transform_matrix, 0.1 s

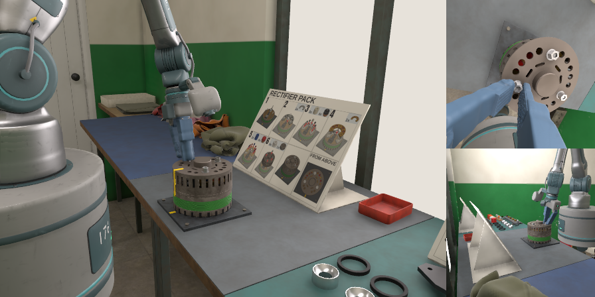R 329 238 134, 11 -23 -97, 43 -87 26, 12. Camera 328 -632 399, 10 96 -27, 99 -11 0
matrix: 0.898 0.426 0.113 0.329 0.441 -0.866 -0.235 0.238 -0.002 0.260 -0.966 0.134; gripper: 0.012

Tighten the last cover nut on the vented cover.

matrix: 0.922 0.376 0.098 0.329 0.388 -0.889 -0.242 0.238 -0.004 0.261 -0.965 0.134; gripper: 0.008
